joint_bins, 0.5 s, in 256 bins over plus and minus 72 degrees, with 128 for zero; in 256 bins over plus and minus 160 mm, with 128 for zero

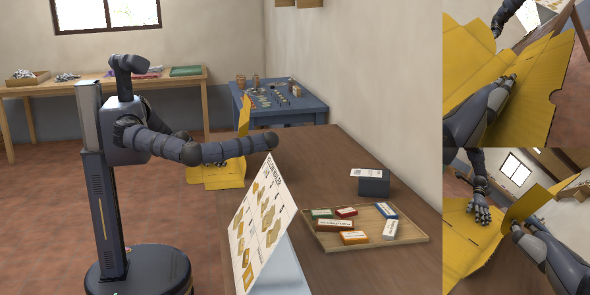R joints 79 39 -76 59 139 -79 -82, 604 -169 856, -4 40 -91, -7 91 41, 43, tips 69 92 69, 27 144 97, 4 156 100, -17 146 96, -40 123 85. L joints 25 42 -59 139 12 -61 38, 389 28 736, 26 -22 -94, -71 62 -34, 30, tips 55 -104 74, 27 -143 97, 5 -154 102, -18 -145 97, -40 -123 85. Torso joints 530. Base. Camera 377 -2010 1517, 4 95 -31, 100 -6 -6

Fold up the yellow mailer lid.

128 128 128 128 128 128 128 110 123 128 129 128 128 128 128 128 128 128 128 128 128 128 128 128 128 128 128 128 128 128 40 128 128 128 128 128 128 128 128 128 128 128 128 128 128 128 128 128 128 128
